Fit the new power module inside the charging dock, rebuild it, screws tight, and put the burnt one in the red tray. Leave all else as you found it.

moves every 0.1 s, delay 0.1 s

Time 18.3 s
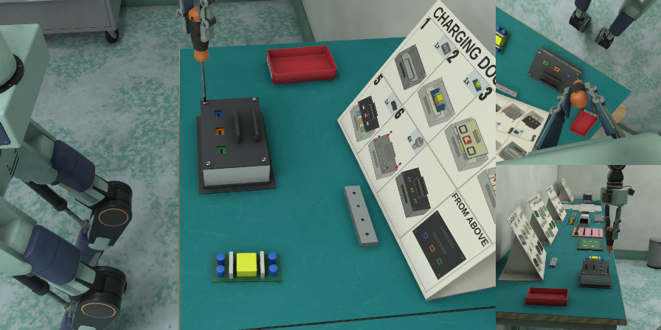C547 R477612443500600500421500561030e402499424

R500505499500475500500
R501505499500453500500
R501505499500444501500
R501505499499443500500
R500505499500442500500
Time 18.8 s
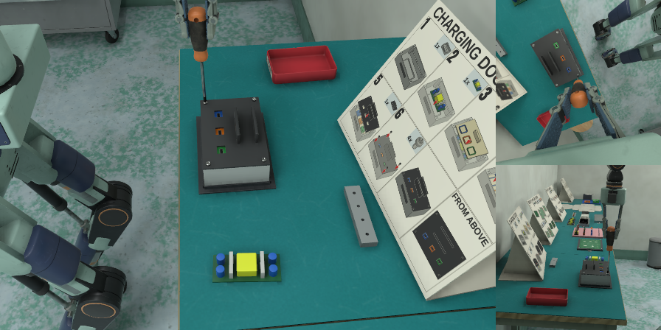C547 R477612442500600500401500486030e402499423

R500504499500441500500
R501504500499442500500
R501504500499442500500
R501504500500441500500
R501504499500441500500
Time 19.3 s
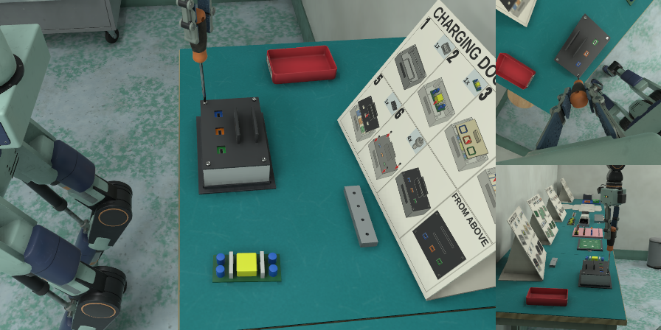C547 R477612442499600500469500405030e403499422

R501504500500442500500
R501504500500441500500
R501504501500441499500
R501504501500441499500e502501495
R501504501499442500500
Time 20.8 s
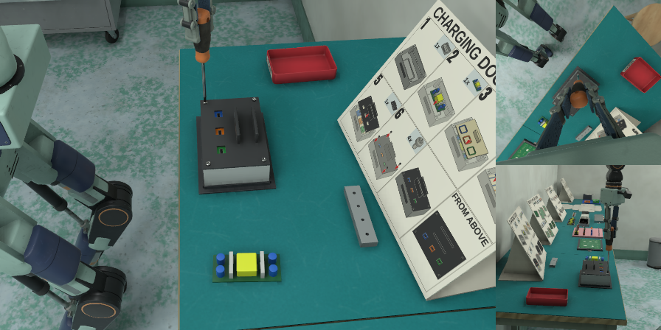C547 R477611443500600500550500587030e403499419

R500496500500547499500
R500499500500556500500
R501499500500557500500
R501500500500557500500
R501500500500557499500
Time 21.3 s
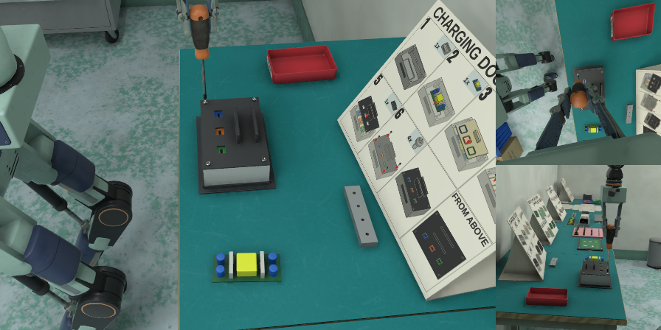C547 R478610443500600500600500505030e403499420

R500500499500558499500
R500500499501559500500
R500500499501558500500
R500500499500558500500
R499500499500558500500
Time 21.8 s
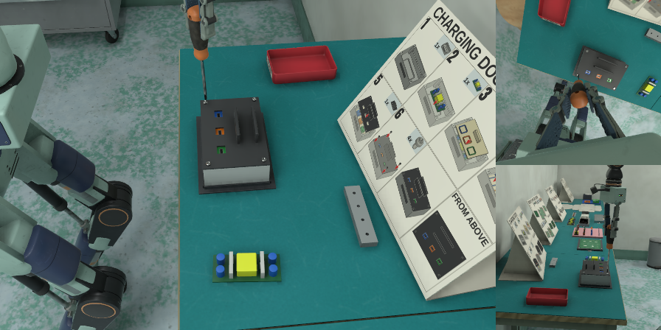C547 R478610442500600500549500413030e402499421

R500500499500558499500
R500500499500558499500
R499500500500558500500
R499500500501557500500
R499500500501558500500
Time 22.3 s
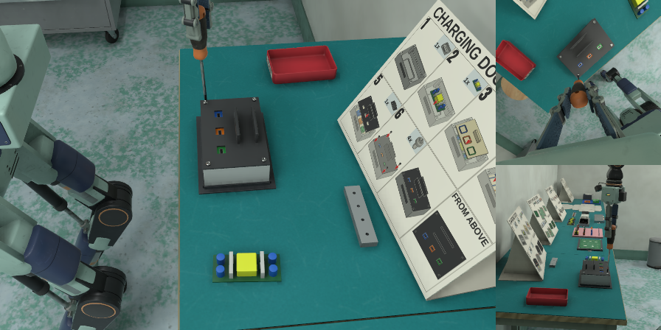C547 R477610442500600500444500417030e402499422

R498500500500558500500
R499500500500558500500
R499500501500557499500
R499500501500558499500
R499500501500558500500
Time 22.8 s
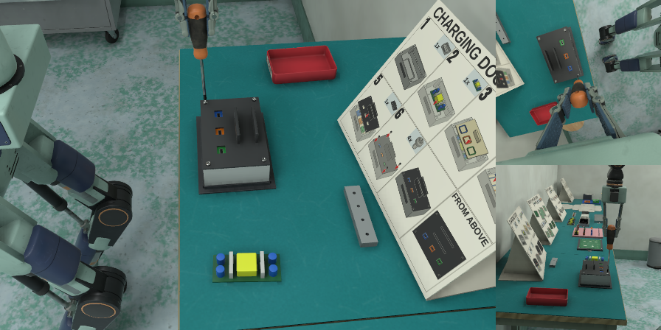C547 R477610442500600500401500513030e401499423

R500501501500554500500
R500505500500534500500
R500509500
R500507500
R500504500500500500500
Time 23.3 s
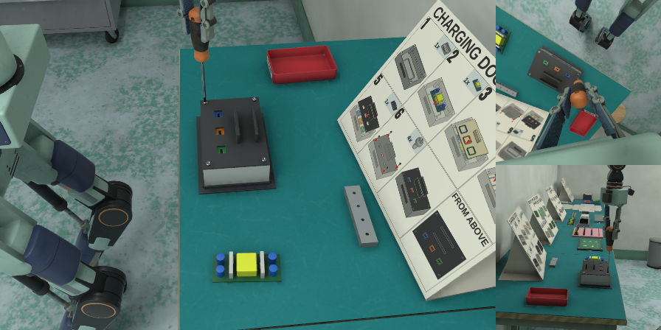C547 R477612442500600500421500561030e402499424

hold
hold
R500504500500475500500
R500504499500451500500
R501504499500442500500
R501504499499441500500
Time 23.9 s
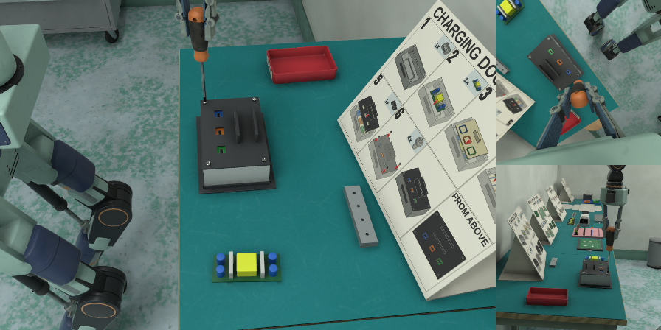C547 R477612442500600500400500508030e402499423

R501504500499441500500
R501504499500440500500e502500495
R501504499500441500500e502500494
R501504499500442500500
R501504500499441499500
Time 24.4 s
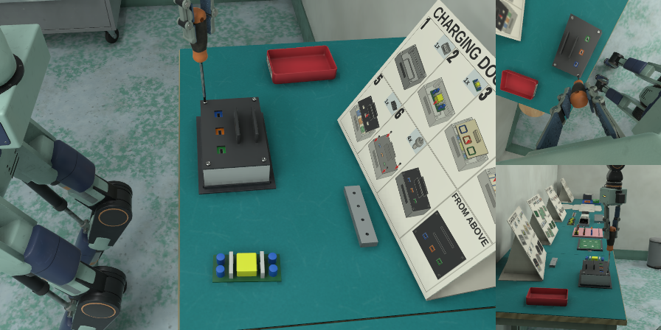C547 R477612442499600500449500414030e403499421

R501504500499441499500
R502504500500440500500
R502504500500441500500
R501504501500440499500
R500504501500441499500
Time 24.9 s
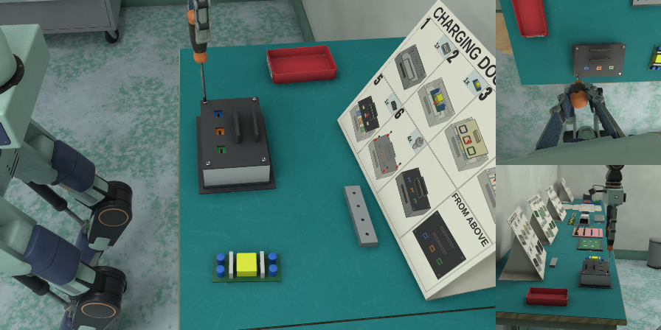C547 R477612442499600500554501416030e404499420

R501504501500442500500
R501504501500441500500
R500504501500441500500
R500504501500441500500
R500504501500441500500
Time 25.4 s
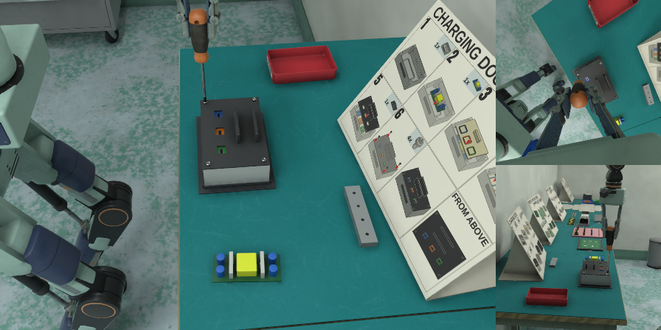C547 R477612443500600500599501510030e404500420

R500504500500441500500
R500504500500441500500
R500503500500445500500e501500493
R500499500500465500500
R500494499501492500500
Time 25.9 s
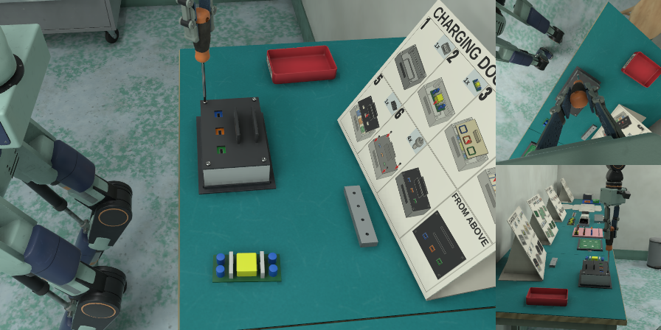C547 R477611443500600500550500587030e404500417

R500493500500522499500
R500496500500546499500
R501499500500556500500
R501500500500557500500
R501500500500558500500
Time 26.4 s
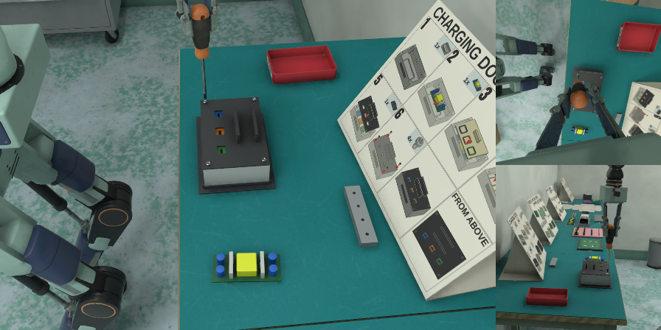C547 R478610443500600500597500526030e403499419

R500500500500558500500
R500500499500558500500
R501500499500558499500
R501500499500558499500
R500500499501557500500
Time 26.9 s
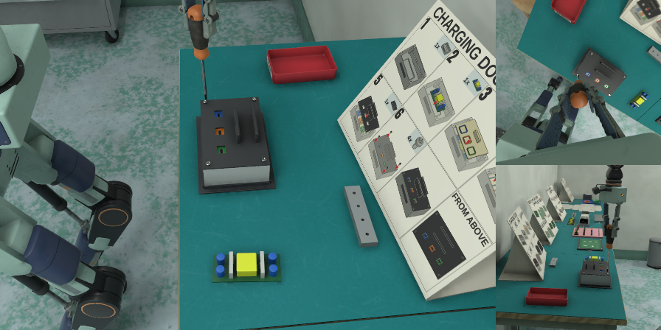C547 R478610442500600500567500426030e403499420

R500500499501558500500
R499500499500558499500
R499500500500558499500
R499500500500558500500
R499500499500557500500
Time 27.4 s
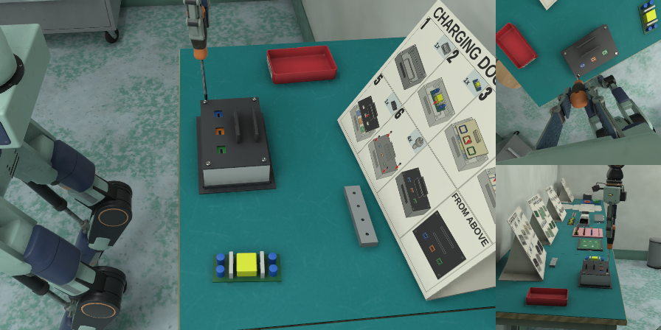C547 R477610442500600500463500407030e402499421

R499500499500558500500
R499500500500558499500
R499500501500558499500
R499500501501558500500
R499500500501559500500
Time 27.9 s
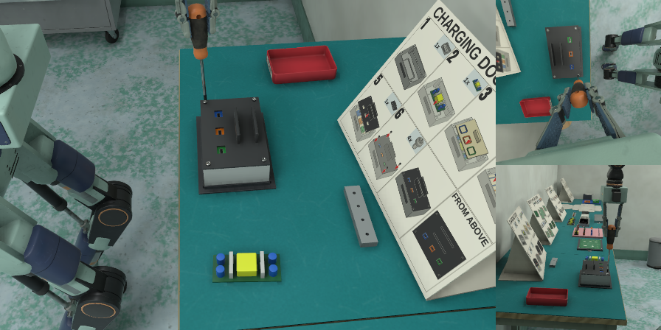C547 R477610442500600500400500491030e401499422

R499500500500558500500
R499501501500553500500
R500505501500533499500
R500509500500511500500
R500506500500502500500
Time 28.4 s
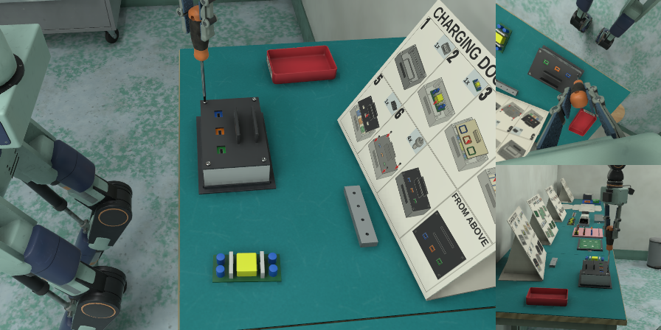C547 R477612442500600500420500561031e402499423

hold
hold
R500504500500475500500
R501504500499450500500
R501504500499442500500
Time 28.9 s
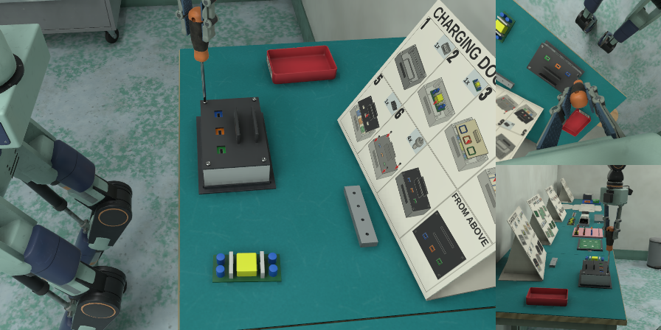C547 R477612442500600500404500530031e402499423

R501504499500441501500
R501504499500441500500
R501504499500441500500
R501504499499440500500e503501495
R501504500499441500500
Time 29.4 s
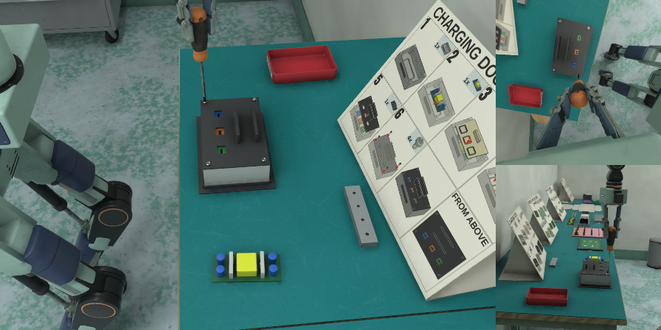C547 R477612442500600500431500428031e403499421

R501504499500440500500
R502504500500441500500
R502504500499441500500
R501504500499441499500
R501504500500440499500
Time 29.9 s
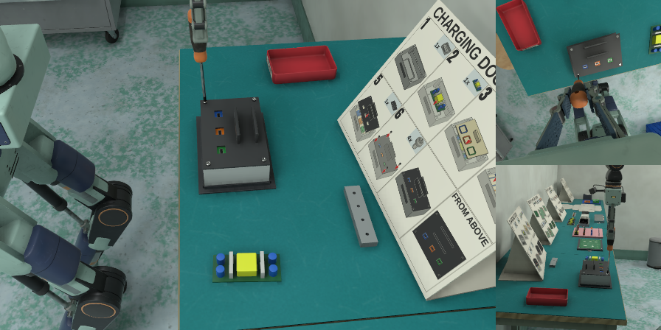C547 R477611442499600500534500406031e404499420

R501504500500442499500
R501504501500442499500
R501504501500441499500
R501504501500441500500
R501504501500440500500e502501494
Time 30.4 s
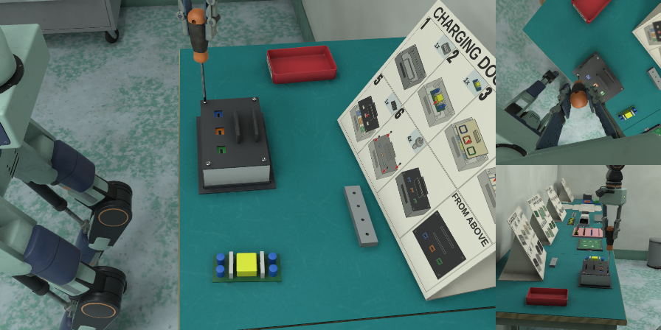C547 R477611443499600500599501488031e404500419

R500504500500441499500e501501493
R500504500501440499500e500500495
R500505500500441500500
R500504500500446500500
R500499500500465500500
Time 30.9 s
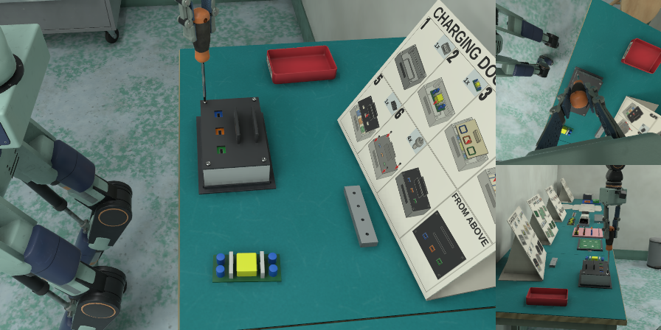C547 R477611443499600500557501582031e405500416

R500494500500491499500
R500493500500522499500
R500496500500546499500
R501499500501556500500
R501500500501557500500
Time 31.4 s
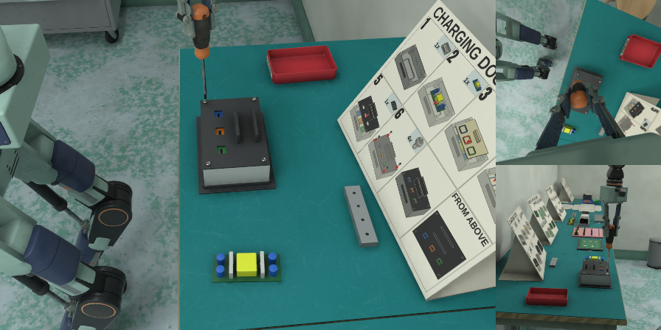C547 R477609443500600500588500547031e403499418

R501500500500558500500
R501500500500557500500
R501500499500557500500
R501500499500558500500
R500500499500558499500
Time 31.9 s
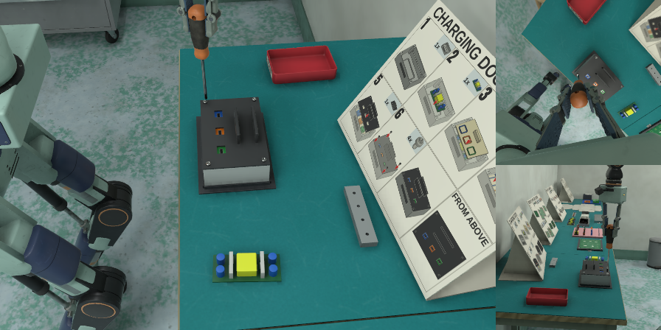C547 R478610442500600500582500442031e403499419

R500500500500558499500
R500500500500558500500
R500500499501557500500
R500500498501558499500
R499500499500558499500
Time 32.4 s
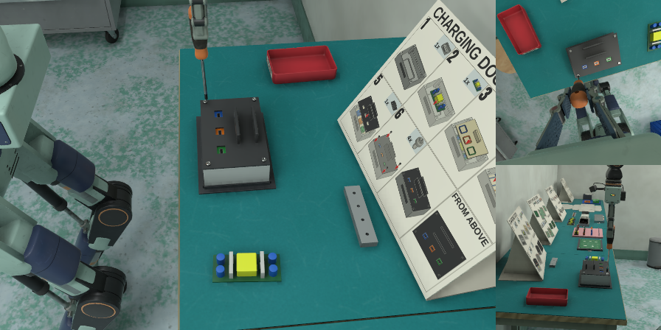C547 R478610442500600500485500401031e402499421

R499500500500558500500
R499500500500558500500
R499499499500558500500
R498500500500557500500
R499500501500558499500
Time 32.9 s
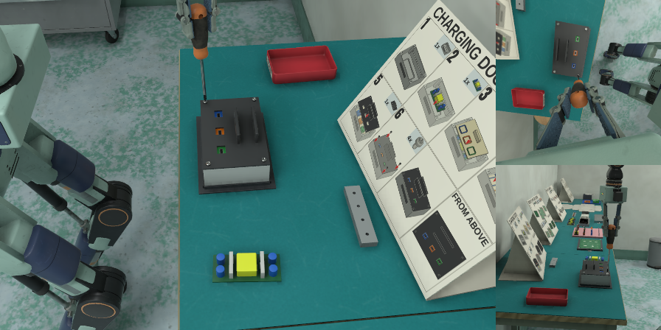C547 R477610442500600500405500470031e402499422

R499500500500558499500
R499500500501558499500
R499501501501553500500
R500505501500533500500
R500509500
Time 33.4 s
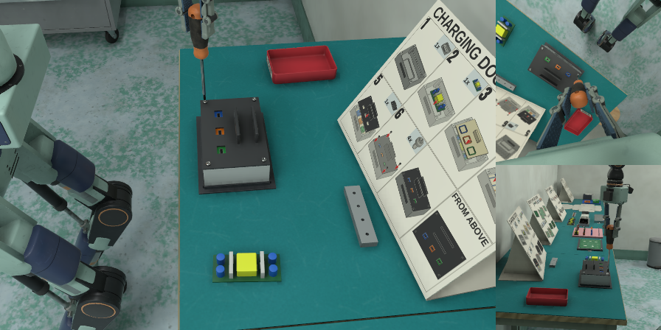C547 R477611442500600500420500560031e401499423

R500507500500502500500
hold
hold
R500504500499475500500
R501504500499450500500
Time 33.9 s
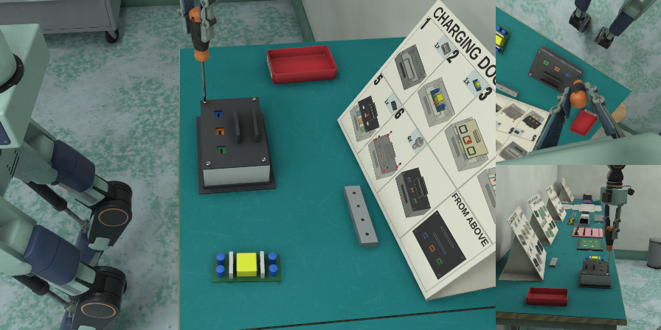C547 R477611442500600500413500549031e402499423

R501504499500441500500
R501504499500441500500e503501494
R501504499499441500500
R501504499499441500500
R502504499500442500500
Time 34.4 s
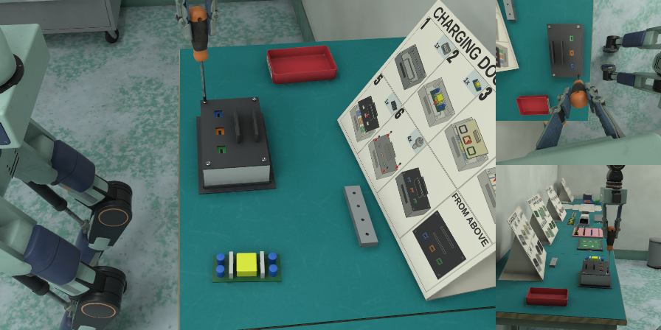C547 R477611442500600500417500445031e403499421

R502504499499440500500
R501504500499440499500
R501504500499441499500
R502504500500441499500
R502504500500441500500
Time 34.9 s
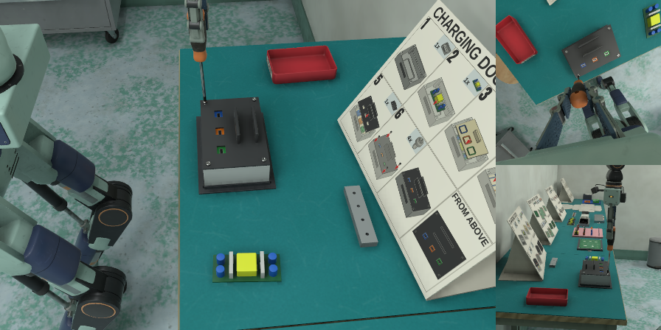C547 R477611442499600500512501401031e404499420

R501505501500441499500
R501505501500441499500
R501505501500441499500
R501505500500441499500
R501505500500441499500e501501494
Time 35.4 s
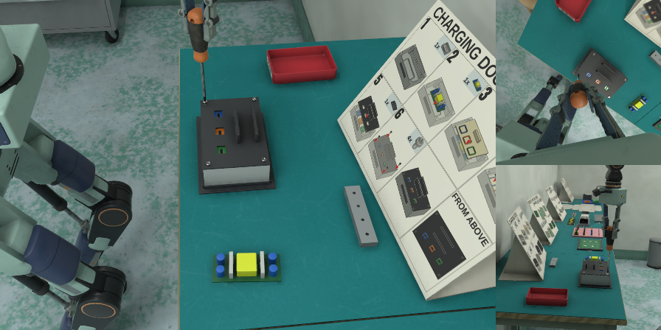C547 R477611443499600500594501466031e404500418

R500505501500441499500e502501493
R501505500500441500500
R500505500500441500500
R500505500500440499500
R500504500500445499500
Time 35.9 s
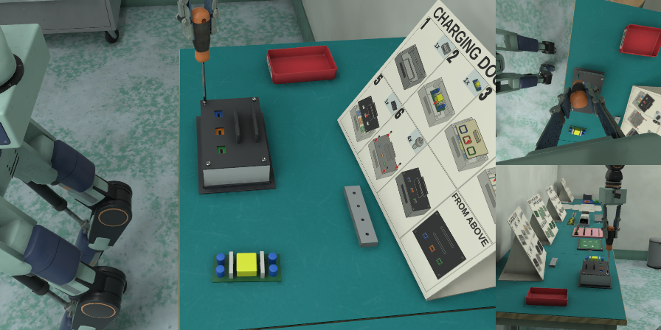C547 R477611443499600500572501569031e405500415

R500499500500465500500
R501494500501491500500
R500493500500522499500
R500496500500546499500
R501500500500556499500
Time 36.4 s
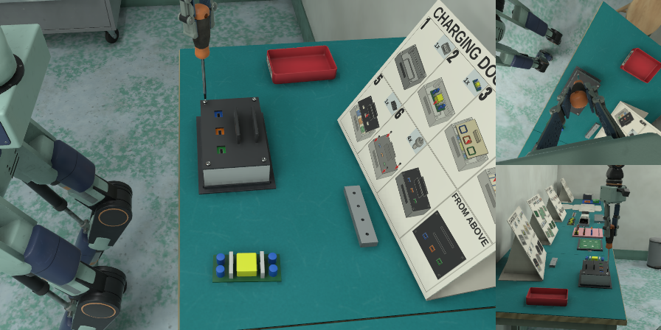C547 R477609443500600500576500565031e403499417

R501500500500557500500
R501500500500558500500
R501500500500558500500
R501500500501558499500
R501500499500558499500
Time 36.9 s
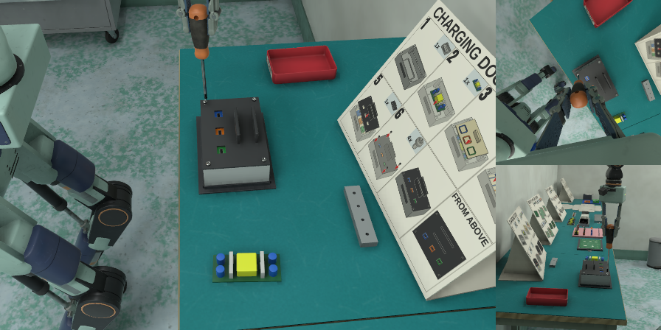C547 R478609443500600500592500462031e403499418

R500500499500558500500
R500500499500558500500
R500500499500558499500
R500500499500558499500
R500500499501558500500
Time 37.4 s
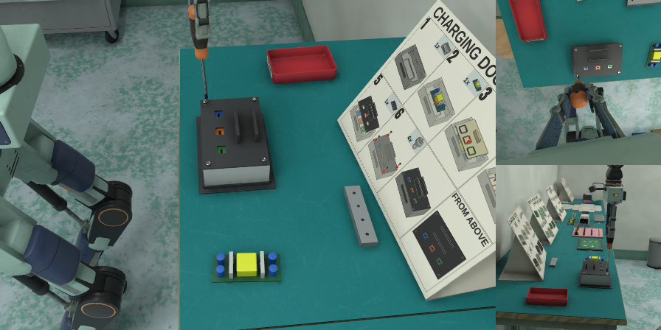C547 R478610442500600499507499400031e403499420

R499500499501558500500
R499500499500557499500
R499500500500558499500
R499500500500559500500
R499500500500558500500
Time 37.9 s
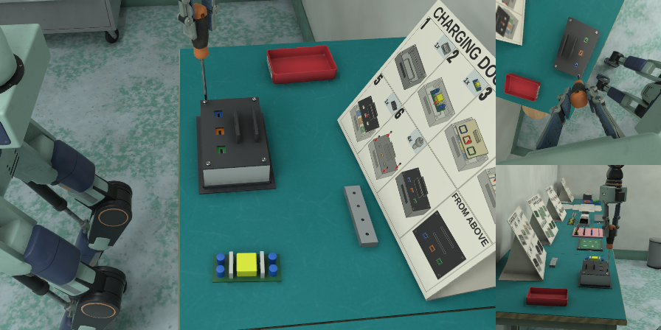C547 R477610442500600500414500449031e402499421

R499500500500558500500
R498499500500558499500
R499500501500558499500
R499501501500554499500
R500505501500534500500
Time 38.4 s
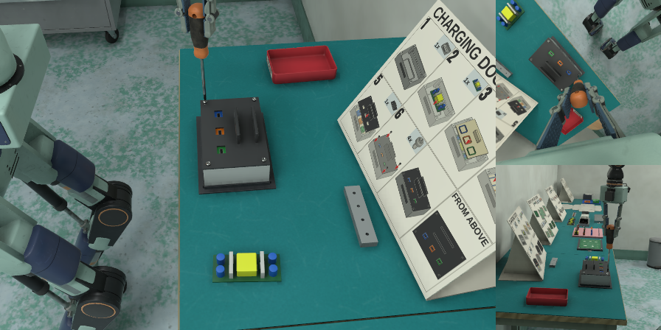C547 R477610442500600500415500552031e401499422

R500509500
R500507500500502500500
hold
hold
R500504499500475500500
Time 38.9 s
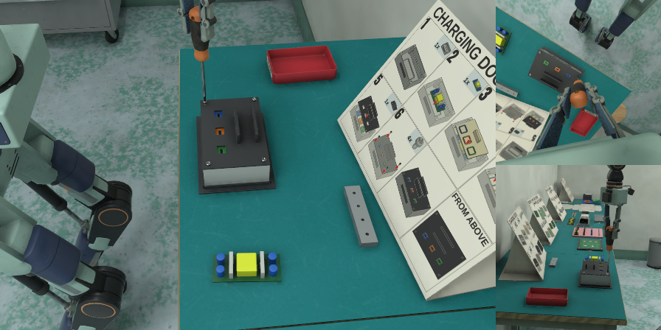C547 R477611442500600500421500561031e402499422

R501504499500450500500e503501495
R501504499500441500500
R501504499500441500500
R501504499499440500500
R501504500499441500500
